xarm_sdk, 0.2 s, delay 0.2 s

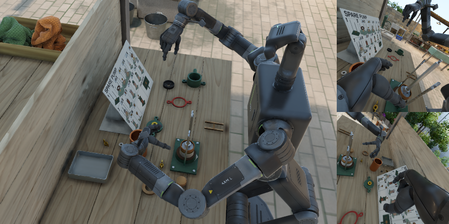R 449 -306 1102, 4 8 -100, 52 85 9, 44, tips 15 7 125, 15 87 125, 6 43 74, -10 40 66, -22 39 59. L 414 56 942, -78 -44 -45, -48 88 -2, 96, tips 15 12 123, 21 -106 124, 4 -106 125, -13 -107 121, -28 -104 102. Base. Camera 317 951 2000, 7 -70 -71, -99 -15 6
right.set_servo_cartesian([448.6, -305.8, 1102.1, 174.9, -0.2, 148.3])
right.set_gripper_position(387)
right.move_thumb(14.6, 6.5, 124.6)
right.move_index(15.4, 87.3, 125.2)
right.move_middle(6.4, 43.1, 74.1)
right.move_ring(-9.7, 39.9, 65.7)
right.move_little(-21.7, 39.4, 59.3)
left.set_servo_cartesian([413.7, 56.3, 942.2, -177.5, -63.4, -153.5])
left.set_gripper_position(850)
left.move_thumb(14.9, 12.4, 122.9)
left.move_index(20.9, -105.5, 123.9)
left.move_middle(4.0, -106.4, 125.5)
left.move_ring(-12.8, -107.2, 121.4)
left.move_little(-28.0, -104.5, 102.2)
base.move(0.0, 0.0, 0.0)

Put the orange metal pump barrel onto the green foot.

right.set_servo_cartesian([448.7, -305.8, 1102.3, 174.9, -0.1, 148.3])
right.move_thumb(14.5, 6.0, 124.6)
right.move_index(15.5, 87.5, 125.2)
right.move_middle(6.4, 43.4, 73.5)
right.move_ring(-9.8, 39.9, 65.7)
right.move_little(-21.6, 39.4, 59.3)
left.set_servo_cartesian([470.3, 100.5, 943.3, -173.1, -71.1, -140.9])
left.move_thumb(15.0, 12.4, 122.5)
left.move_index(21.5, -106.3, 124.4)
left.move_middle(4.1, -105.9, 125.7)
left.move_ring(-12.9, -107.0, 121.1)
left.move_little(-27.9, -104.5, 102.3)
base.move(0.1, 0.0, 0.0)
